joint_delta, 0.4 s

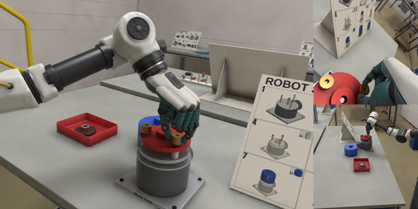R joints 48 41 61 0 -89 50, 499 -665 152, 0 0 -100, 24 -97 0, 9, tips 14 31 124, 16 64 125, 6 45 63, -10 43 56, -22 42 51. Torso joints 337. Base. Camera 80 -902 387, 77 54 -33, 60 -80 8

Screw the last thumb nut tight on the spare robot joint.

R502499498500499499507t500496500i500505501m500500500r500500500l500500501 B500500500
